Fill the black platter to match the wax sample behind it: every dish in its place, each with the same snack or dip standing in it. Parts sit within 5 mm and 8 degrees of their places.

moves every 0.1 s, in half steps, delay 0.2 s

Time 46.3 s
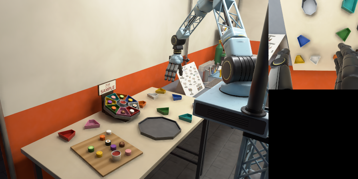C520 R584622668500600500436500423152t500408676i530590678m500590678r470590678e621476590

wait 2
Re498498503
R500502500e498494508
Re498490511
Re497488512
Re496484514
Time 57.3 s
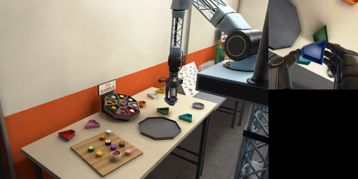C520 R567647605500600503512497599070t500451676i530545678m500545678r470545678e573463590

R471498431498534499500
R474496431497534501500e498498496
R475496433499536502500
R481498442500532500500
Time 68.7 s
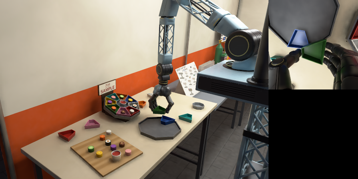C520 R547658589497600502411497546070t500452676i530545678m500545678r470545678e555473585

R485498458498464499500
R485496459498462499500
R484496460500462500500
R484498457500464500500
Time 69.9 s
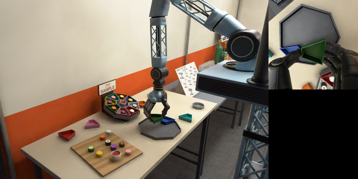C520 R536657561497600499407497463070t500452676i530545678m500545678r470545678e539472565

R481498458498462499500
R482498456498462499500
R485500459500464500500
R487504460500466500500
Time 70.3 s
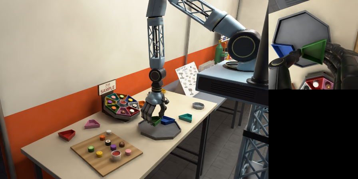C520 R533656552498600498421497438070t500452676i530545678m500545678r470545678e533471557

R488512462500470500500
R489528472500480500500
R493540484500488500500
R496538495
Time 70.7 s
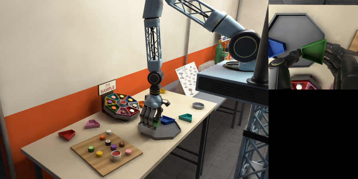C520 R530658545498600498436497423070t500452676i530545678m500545678r470545678e529473550

R498526499
R500512500
hold
hold
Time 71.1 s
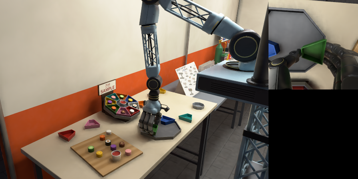C520 R529666543498600497439497421070t500452676i530545678m500545678r470545678e524481549

hold
R499502502
R499504502
R499506502
R502508501
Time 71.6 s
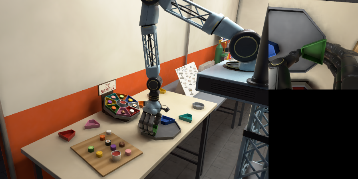C520 R529666543498600497438497421070t500452676i530545678m500545678r470545678e524481549

R502510501
R502510501
R502508501
hold
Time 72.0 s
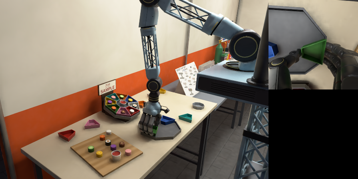C520 R529668544498600497438497421070t500452676i530545678m500545678r470545678e522484549

R500502500
hold
hold
Rt500509499i500495499m500495499r500495499
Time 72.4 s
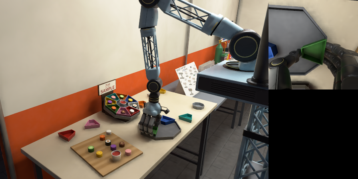C520 R529669544498600497439497421070t500452676i530545678m500545678r470545678e522484550

Rt500503500i500498500m500498500r500498500
Rt500499500i500501500m500501500r500501500
hold
Ri500501500m500501500r500502500
Rt500499500i500502500m500502500
Rt500497500i500504500m500504500r500504500
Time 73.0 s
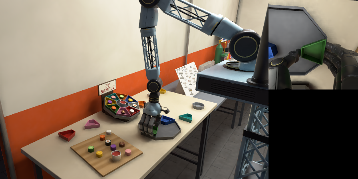C520 R529669544498600497438497421073t500449676i530546678m500546678r470546678e522484550

Rt500493500i500509500m500509500r500509500
Rt500491500i500510500m500510500r500512500
Rt500495500i500506500m500507500r500507500
Rm500502500
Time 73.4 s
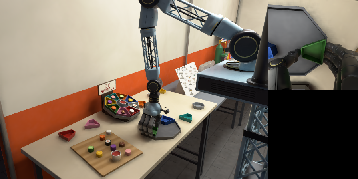C520 R529669544498600497438497421085t500444676i530553678m500553678r470553678e522484550

Rr500499500
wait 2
R500490500
R502478501
R503462502
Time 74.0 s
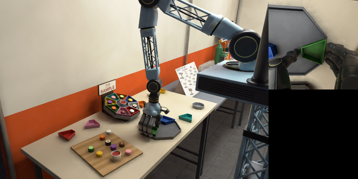C520 R529669544498600497438497421090t500442676i530555678m500556678r470556678e522484549

R509450508t500498500i500502500m500501500r500501500
R526456523t500497500i500503500m500503500r500502500
R546470537
R557486548m500502500
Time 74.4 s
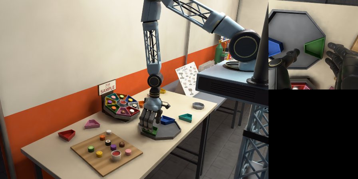C520 R532659546498600498438497421091t500441676i530557678m500556678r470556678e528474550

R569496553
R573496553
R575494554
R572496555
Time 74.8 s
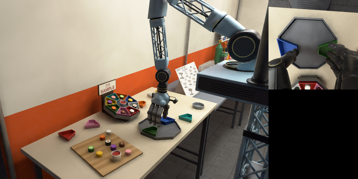C520 R546657557498600497439497421095t500440676i530558678m500558678r470557678e536473563

R571500557
R572500555
R575500554
R573498553
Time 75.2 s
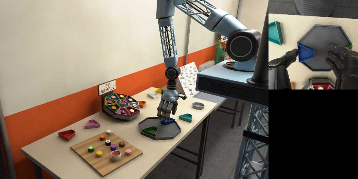C520 R560657568498600497439497421095t500440676i530558678m500558678r470557678e544473574

R571498552500502500500
R573498553
R572498555
R568498555
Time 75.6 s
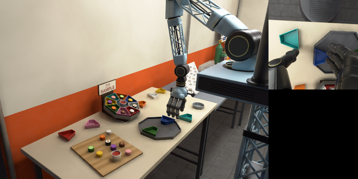C520 R578656581498600497438497422095t500440676i530558678m500558678r470557678e561473590

R563500554
R550512544
R536522529
R522524513501502498500
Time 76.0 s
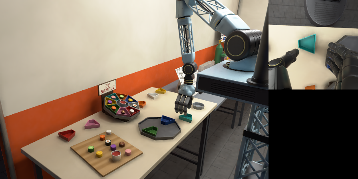C520 R592657592498600497438496422095t500440676i530558678m500558678r470557678e577473600

R510518506e496520511
hold
hold
R500500500
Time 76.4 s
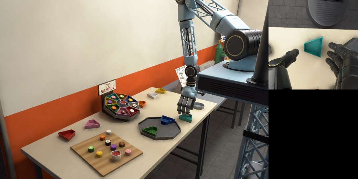C520 R595661594498600497437497422095t500440676i530558678m500558678r470557678e578478603

hold
hold
R500504500
R500510500
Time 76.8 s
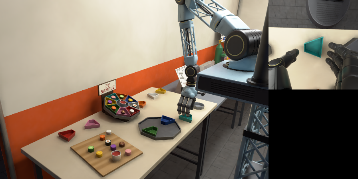C520 R595661594498600498437497422095t500440676i530558678m500558678r470557678e577478603

R500522500
R501530498500498500500
R501534498
R500534500
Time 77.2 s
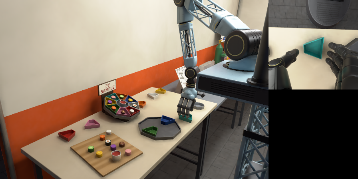C520 R595665594498600497438497422095t500440676i530558678m500558678r470557678e575483605

R501526498
R500516500
hold
hold
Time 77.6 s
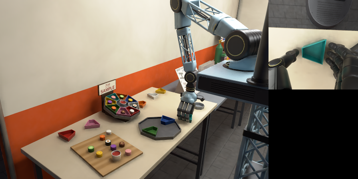C520 R595671594499600497438497422095t500440676i530558678m500558678r470557678e572489606

hold
Rt500504500i500496500m500496500r500496500
Rt500506500i500495500m500495500r500494500
Ri500495500m500495500
Ri500495500m500495500r500495500
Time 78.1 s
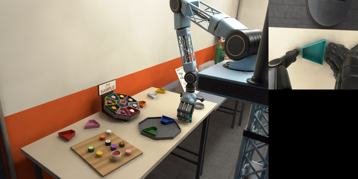C520 R595671594498600498438497422092t500441676i530557678m500556678r470556678e572489606

Rt500504500i500495500m500495500r500495500
Rt500504500i500495500m500495500r500495500
Rt500505500i500495500m500495500r500495500
Rt500505500i500495500m500495500r500495500
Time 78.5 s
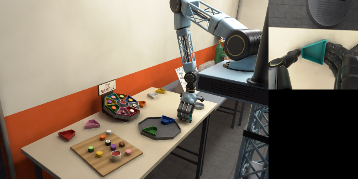C520 R595671594498600498438497422080t500447676i530550678m500550678r470549678e572489606

Rt500505500i500495500m500495500r500495500
Rt500505500i500495500m500495500r500495500
Rt500499500i500500501m500499500r500501500
Rt500505500i500499500m500499500r500499500
Rt500510499i500496500m500497500r500496500
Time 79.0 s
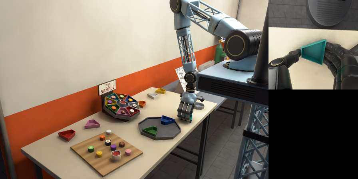C520 R595671594498600498438497422073t500449676i530546678m500545678r470545678e572489606

Rt500514498i500494499m500494499r500494499
Ri500494499r500493499
Ri500492499m500492499r500492499
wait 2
R500490500
R501478498
R501458498
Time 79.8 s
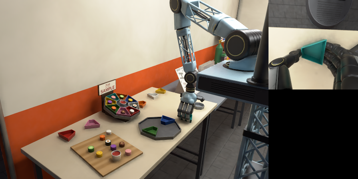C520 R595671594498600498438497422070t500452676i530545678m500545678r470545678e572489606

R498444499500502500500
R487450495500510500500
R471464490500518500500
R459480487500526500500
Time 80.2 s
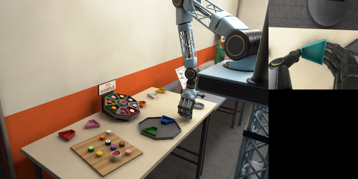C520 R594661594498600498437497423070t500452676i530545678m500545678r470544678e576477602

R451490485500532500500
R449498484500534500500
R448500483499534502500
R446500484499534502500
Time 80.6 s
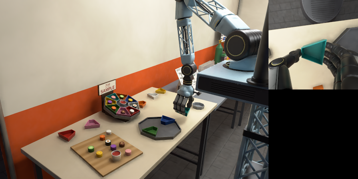C520 R585658591498600499422498438070t500451676i530545678m500545678r470544678e571474597

R445498486500534500500
R444498485500534500500
R442498484499534502500
R445498486499534502500
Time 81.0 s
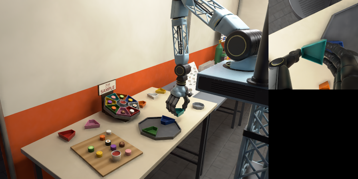C520 R573658587498600499408498460070t500451676i530545678m500545678r470544678e565473593

R445496486500534500500
R446496484500534500500
R448496483500534500500
R449498484500534500500
